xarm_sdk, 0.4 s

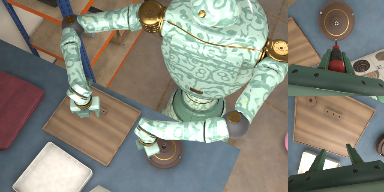R 433 -369 189, 0 0 -100, -45 89 0, 58. L 474 -85 188, 1 -1 -100, 70 71 0, 29. Base. Camera 855 114 1545, -39 -20 -90, -40 92 -4
right.set_servo_cartesian([433.0, -368.7, 189.3, 179.9, 0.2, -153.0])
right.set_gripper_position(445)
left.set_servo_cartesian([473.7, -85.5, 188.0, -180.0, 0.6, 135.4])
left.set_gripper_position(222)
base.move(0.0, 0.0, 0.0)

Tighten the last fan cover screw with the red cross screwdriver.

right.set_servo_cartesian([433.1, -368.6, 189.2, 179.9, 0.2, -153.0])
left.set_servo_cartesian([473.6, -85.6, 186.5, -180.0, 0.6, 107.7])
left.set_gripper_position(144)
base.move(0.2, 0.1, 0.0)
